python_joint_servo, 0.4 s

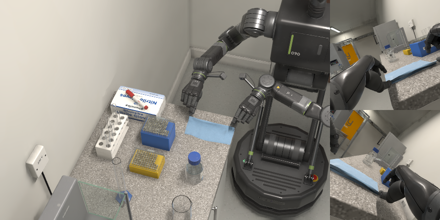R joints -33 22 36 131 53 -31 -15, 356 -411 45, 65 -1 -76, 76 -3 65, 15, tips 15 26 124, 15 67 126, 7 43 74, -10 41 65, -21 39 59. L joints 49 -8 -98 100 -31 -90 101, 359 -228 40, 58 -39 -71, -77 3 -64, 14, tips 15 -26 125, 15 -67 126, 6 -43 74, -10 -40 66, -21 -39 59. Torso joints 300. Camera 1657 -26 1650, -61 -24 -76, -32 95 -4
right.servo_j([-0.573, 0.386, 0.625, 2.289, 0.930, -0.533, -0.260])
right.gripper.move(0.015)
right.move_thumb(0.015, 0.026, 0.124)
right.move_index(0.015, 0.067, 0.126)
right.move_middle(0.007, 0.043, 0.074)
right.move_ring(-0.010, 0.041, 0.065)
right.move_little(-0.021, 0.039, 0.059)
left.servo_j([0.859, -0.139, -1.714, 1.746, -0.547, -1.576, 1.763])
left.gripper.move(0.014)
left.move_thumb(0.015, -0.026, 0.125)
left.move_index(0.015, -0.067, 0.126)
left.move_middle(0.006, -0.043, 0.074)
left.move_ring(-0.010, -0.040, 0.066)
left.move_little(-0.021, -0.039, 0.059)
torso.move(0.300)

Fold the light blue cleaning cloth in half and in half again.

right.servo_j([-0.488, 0.504, 0.714, 2.375, 0.853, -0.885, -0.030])
right.gripper.move(0.014)
right.move_thumb(0.015, 0.027, 0.124)
right.move_ring(-0.010, 0.040, 0.066)
left.servo_j([0.888, -0.140, -1.572, 1.857, -0.339, -1.640, 1.654])
left.gripper.move(0.015)
left.move_little(-0.021, -0.039, 0.060)
